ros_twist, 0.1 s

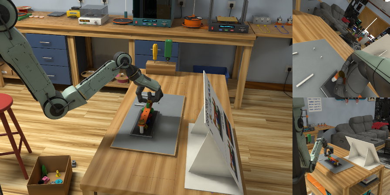R 644 -66 73, 1 -1 -100, 89 -45 1, 10, tips 24 35 129, 24 75 130, 8 54 84, -13 51 74. Base. Camera -8 -1076 740, 47 75 -47, 85 -52 1

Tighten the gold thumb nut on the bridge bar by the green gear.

twist: {linear: {x: 0.000, y: 0.000, z: 0.000}, angular: {x: 0.00, y: 0.00, z: 0.00}}
gripper: {position: 0.014}
thumb: {thumb_x: -0.019, thumb_y: -0.006, thumb_z: 0.003}
index: {index_x: 0.019, index_y: 0.005, index_z: 0.002}
middle: {middle_x: 0.000, middle_y: 0.000, middle_z: 0.000}
ring: {ring_x: 0.000, ring_y: 0.000, ring_z: 0.000}
cmd_vel: {linear: {x: 0.000, y: 0.000}, angular: {z: 0.00}}
